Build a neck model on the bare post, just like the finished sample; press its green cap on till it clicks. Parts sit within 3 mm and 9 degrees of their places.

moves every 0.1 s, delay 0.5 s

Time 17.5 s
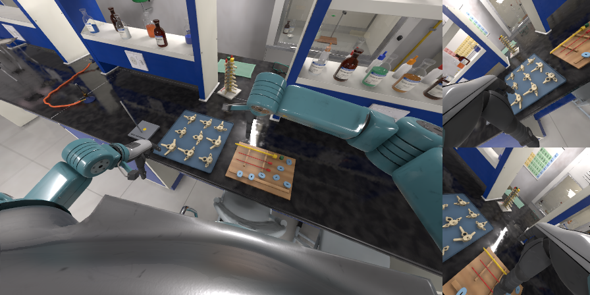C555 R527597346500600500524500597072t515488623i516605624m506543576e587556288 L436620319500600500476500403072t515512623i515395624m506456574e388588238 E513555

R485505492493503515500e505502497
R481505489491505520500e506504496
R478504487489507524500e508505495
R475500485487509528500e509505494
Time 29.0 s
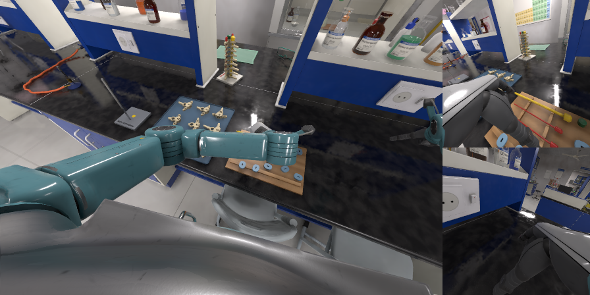C555 R677609333508590544598500481072t515488623i516606624m506543574e618574250 L541608335540587528556501417072t515512623i515395624m506456574e465578308 E513555

R500520500e498526502 L500520500e501522503
R500517500e498526502 L500517500e502521504
R500512500e499525503 L500513500e502518505
R500507500e497518503 L500507500e502512504
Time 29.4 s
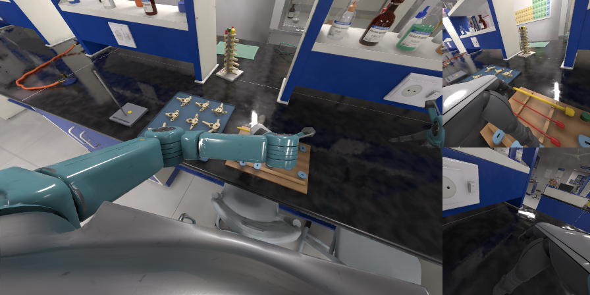C555 R677609331508590544598500481072t515488623i516606624m506543574e617576248 L541608333540587528556501417072t515512623i515395624m506456574e465579307 E513555

R500502500e496509503
hold
hold
hold
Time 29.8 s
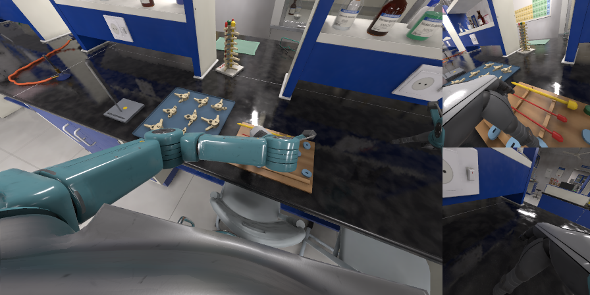C555 R676608328508590544598500481072t515488623i516606624m506543574e615579247 L540607330540587528556501417072t515512623i515395624m506456574e465579306 E513555

hold
hold
B500503499
B499508498
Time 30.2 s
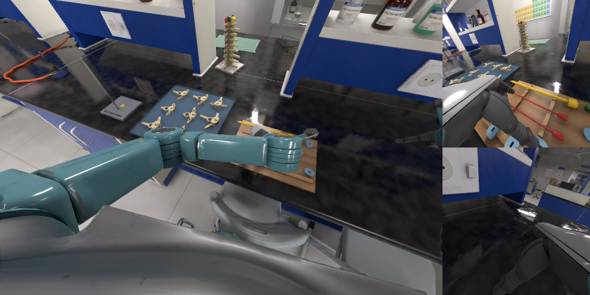C555 R676606328508589544598500481072t515488623i516606624m506543574e614578247 L540605330540587528556501417072t515512623i515395624m506456574e465578306 E513555

B499515496
B499522494
B498529491
B498535490
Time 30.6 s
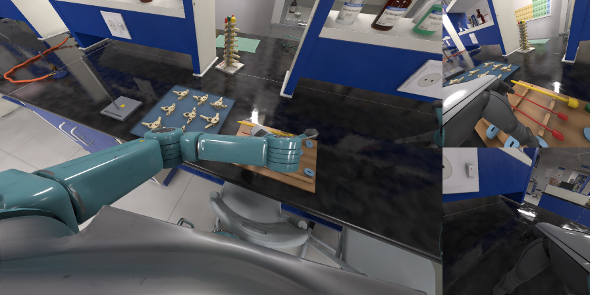C555 R676607328508590544598500481072t515488623i516606624m506543574e614578247 L540606330540587528556501417072t515512623i515395624m506456574e465578306 E513555

B498540488
B497546487
B497551485
B497555484
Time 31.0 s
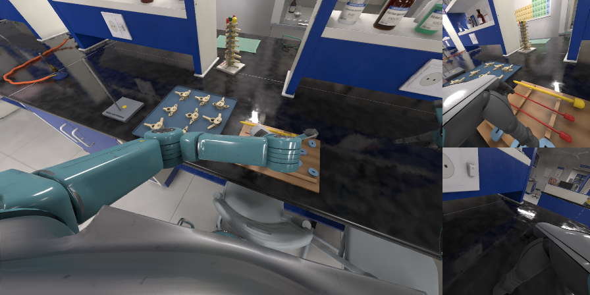C555 R676607328508590544598500481072t515488623i516606624m506543574e612578247 L540606330540587528556501417072t515512623i515395624m506456574e463578306 E513555

B497559483
B496563482
B496566480
B497568480
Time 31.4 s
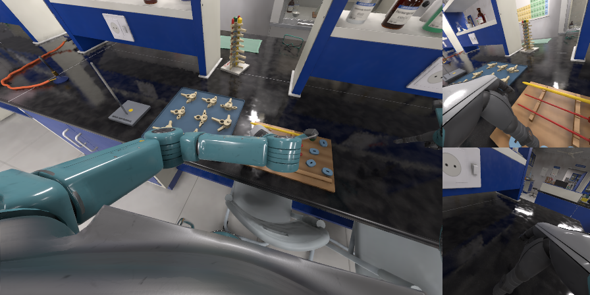C555 R676607328508590544598500481072t515488623i516606624m506543574e611578247 L540606330540587528556501417072t515512623i515395624m506456574e462578307 E513555

B497570480
B496570480
B496570479
B497570479
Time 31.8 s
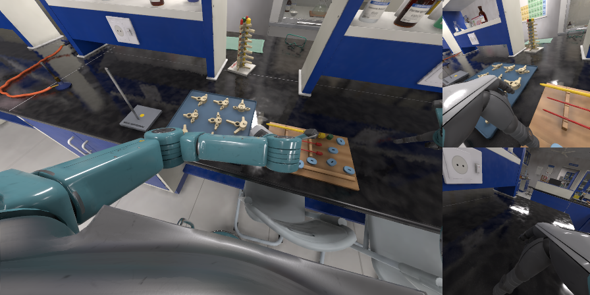C555 R676607328508590544598500481072t515488623i516606624m506543574e611578247 L540606330540587528556501417072t515512623i515395624m506456574e462578307 E513555

B497570480
B496568480
B496565481
L501500499 B497562482
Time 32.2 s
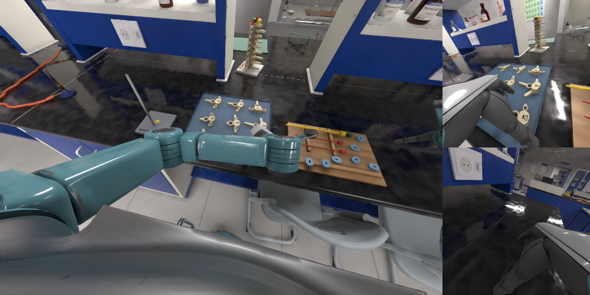C555 R676607328508590544598500481072t515488623i516606624m506543574e611578247 L540606330540587528556501417072t515512623i515395624m506456574e462578307 E513555

B497559483
B497555484
B497550485
B497544487
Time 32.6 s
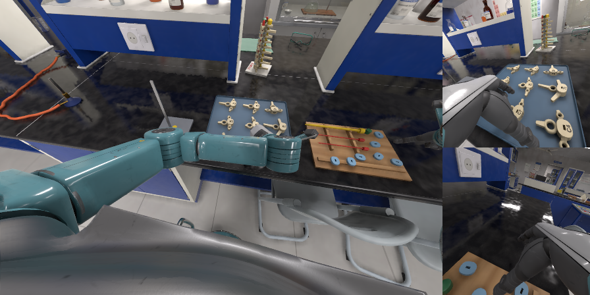C555 R676607328508590544598500481072t515488623i516606624m506543574e611578247 L540606330540587528556501417072t515512623i515395624m506456574e462578307 E513555

B498539489
B498533490
B498527492
B498521494
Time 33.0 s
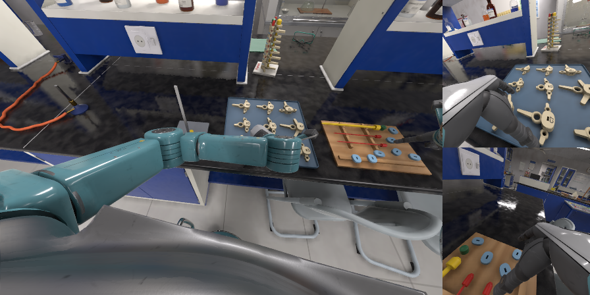C555 R676606328508590544598500481072t515488623i516606624m506543574e612578247 L540606330540587528556501417072t515512623i515395624m506456574e463578307 E513555

B499514496
B500507498
hold
hold
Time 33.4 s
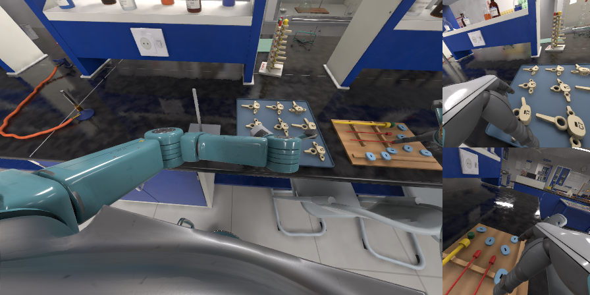C555 R676607328508590544598500481072t515488623i516606624m506543574e613578247 L540606330540587528556501417072t515512623i515395624m506456574e464578306 E513555

hold
hold
hold
hold
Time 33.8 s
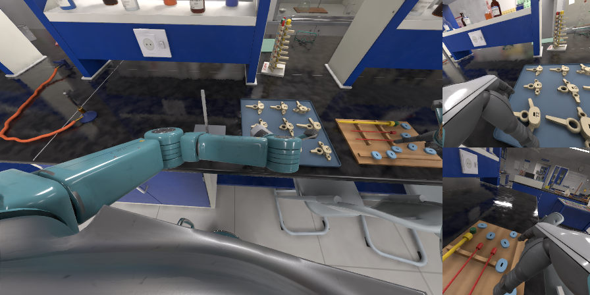C555 R676607328508590544598500481072t515488623i516606624m506543574e615578247 L540606330540587528556501417072t515512623i515395624m506456574e465578306 E513555

hold
hold
hold
hold
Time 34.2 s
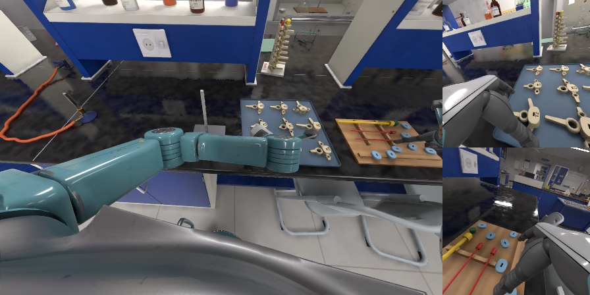C555 R676607328508590544598500481072t515488623i516606624m506543574e614578247 L540606330540587528556501417072t515512623i515395624m506456574e465578306 E513555

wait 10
L502504501t500497501i500508502
L505509503t500492502i500514502e502497502
L506512504t500489501i500516501e503492504
L506512505t500488501i500512500e503490505
L507512504t500490500i500510500e504491504
L507512504t500490500i500505500e504496501
L506512505t500490500i500505500
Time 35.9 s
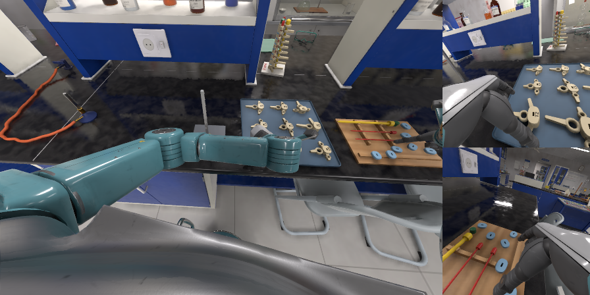C555 R676607328508590544598500481072t515488623i516606624m506543574e614578247 L541608330540587528556501417065t515509624i515402625m506456574e466577306 E513555

L505512505t500494500i500500499
L504513503500501499500t500499500i500505500m500500499
L502514502i500502500m501500500
L500512501500500500500t500498499
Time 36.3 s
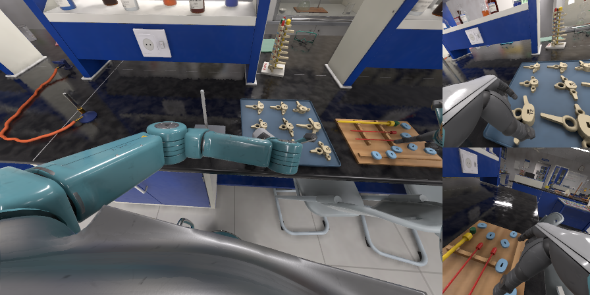C555 R676607328508590544598500481072t515488623i516606624m506543574e614578247 L544613332540587528556501417044t515495625i515417626m506456574e468574307 E513555

L500509501
L500506500t500496500
Lt500498500i500503500
Lt500494500i500507500m500500498
